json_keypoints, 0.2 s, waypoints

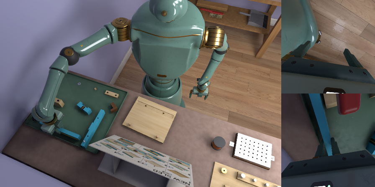R 615 -490 862, 1 -1 -100, -98 21 -1, 19. L 21 302 416, 0 0 -100, 0 100 0, 110. Base. Camera 946 33 1871, -52 -12 -85, -17 99 -3
{"right": {"points": [613.5, -489.2, 982.1, 633.8, -494.0, 862.3, 595.5, -485.8, 861.9]}, "left": {"points": [21.7, 301.8, 536.0, 21.4, 366.9, 416.1, 21.5, 236.9, 416.0]}, "base": [0.0, 0.0, 0.000]}

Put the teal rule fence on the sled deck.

{"right": {"points": [614.3, -491.8, 1015.7, 624.2, -494.2, 895.7, 604.6, -490.0, 895.6]}, "left": {"points": [21.5, 301.9, 536.0, 21.2, 367.0, 416.0, 21.3, 237.0, 415.9]}}
